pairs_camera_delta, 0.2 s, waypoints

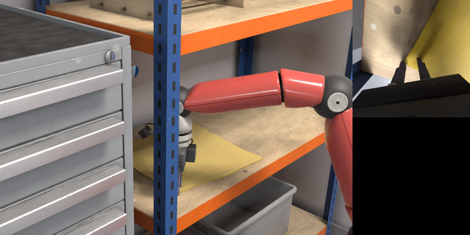R 0 171 1241, -2 92 39, 13 -38 92, 30. Camera 1173, 2 -92 -38

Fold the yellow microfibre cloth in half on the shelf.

position x=+0 y=+0 z=+0 rotation rx=-0.1 ry=+0.1 rz=-0.1 grip=+1
